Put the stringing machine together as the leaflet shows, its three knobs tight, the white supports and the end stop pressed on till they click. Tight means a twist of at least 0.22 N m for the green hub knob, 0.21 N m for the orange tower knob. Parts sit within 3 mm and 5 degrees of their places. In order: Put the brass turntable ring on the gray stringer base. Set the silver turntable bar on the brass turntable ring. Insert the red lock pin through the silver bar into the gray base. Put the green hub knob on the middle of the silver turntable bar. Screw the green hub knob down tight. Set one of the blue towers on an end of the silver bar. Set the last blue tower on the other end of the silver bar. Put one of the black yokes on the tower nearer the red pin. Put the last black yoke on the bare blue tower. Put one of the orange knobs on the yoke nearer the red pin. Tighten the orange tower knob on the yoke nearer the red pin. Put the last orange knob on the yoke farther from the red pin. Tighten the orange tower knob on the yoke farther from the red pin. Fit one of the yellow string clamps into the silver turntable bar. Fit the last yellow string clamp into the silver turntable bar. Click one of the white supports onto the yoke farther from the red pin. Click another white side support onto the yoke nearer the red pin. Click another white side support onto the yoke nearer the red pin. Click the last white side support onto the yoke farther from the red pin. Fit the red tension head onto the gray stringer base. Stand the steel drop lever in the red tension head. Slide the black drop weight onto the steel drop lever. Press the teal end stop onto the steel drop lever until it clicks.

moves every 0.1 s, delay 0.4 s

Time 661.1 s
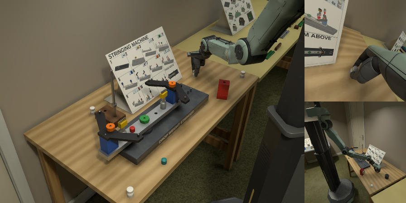C536 R560722615500600500486500599003t519541648i521573650m508553581r486549572e593635509

hold
Rr500501499
hold
hold
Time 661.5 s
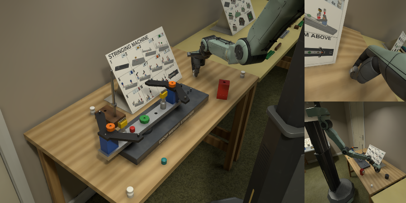C536 R560722615500600500486500599003t519541648i521573650m509553578r486550569e593635509

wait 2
R500497500
R500492500
R499484499
R497479495499499500500
R492476489499498500500
R486475484500498500500
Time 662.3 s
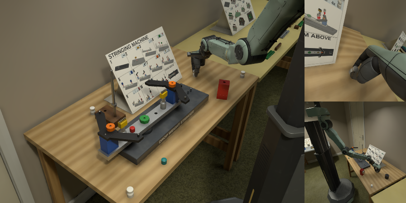C536 R560721615500600500486499599003t519541648i521573650m509554576r486551568e593635508

R480478477500497500500
R476480471499496500500
R474481468499496500500
R473481468500496501500
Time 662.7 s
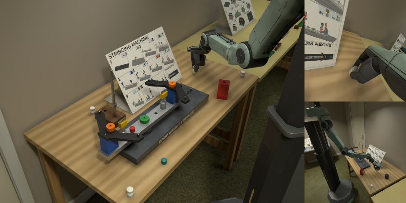C536 R558713613499600500485500599003t519541648i521573650m509554576r486551568e593637504

R473481468499496501500
R473482468499495500500
R474482468500495500500
R475482468500496500500
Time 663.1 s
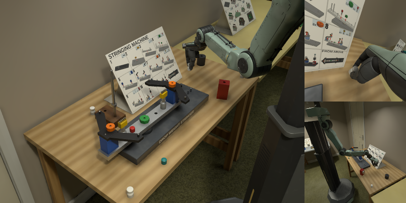C536 R549703601499600500480499598003t519541648i521573650m509554576r486551568e593641493

R475483468499496500500
R474483468499495501500
R474483469500495501500
R474482470500495500500
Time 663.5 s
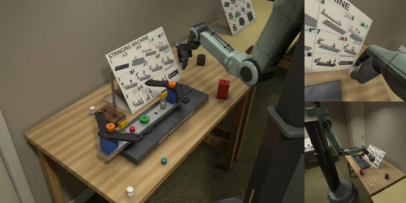C536 R537695587499600501473499596003t519541648i521573650m509554576r486551568e594644485

R475482469500495500500
R475482468500495501500
R475482468500496501500
R474482468500496500500
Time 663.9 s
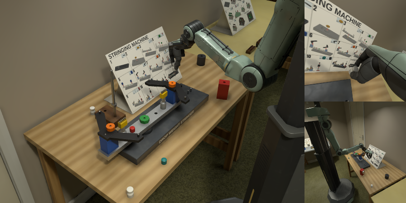C536 R526687573498600502467498594003t519541648i521573650m509554576r486551568e594645479

R474482468499495500500
R474482468499495501500
R475486469500496501500
R477491472500497500500
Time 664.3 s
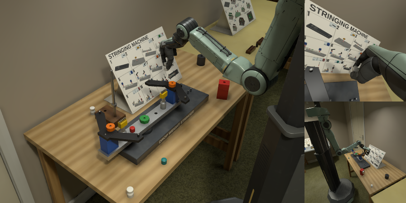C536 R515679559498600503461496592003t519541648i521573650m509554576r486551568e594645475

R480498477
R484505482499498500500
R490507488
R495506493t504523492
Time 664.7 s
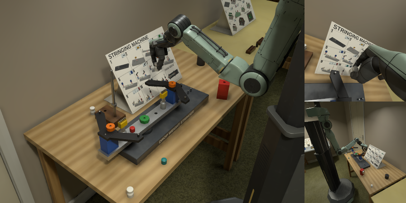C536 R503671543497600504455496589003t519541648i521573650m509554576r486551568e590645473

R498503496
hold
hold
hold
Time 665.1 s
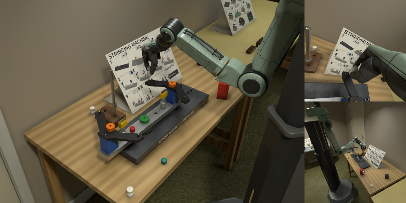C536 R497673536498600503453496588003t519541648i521573650m509554576r486551568e589645472

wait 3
R501500501
hold
R500500500
hold
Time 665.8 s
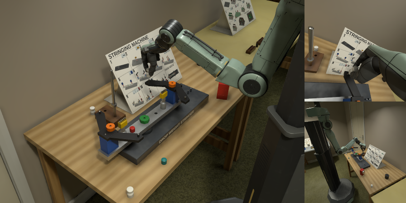C536 R497673536497600503453496588003t520541648i521573650m509554576r486551568e589645472

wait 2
R500501500
R500504500
R499506499501501500500
R499506499
R500506499
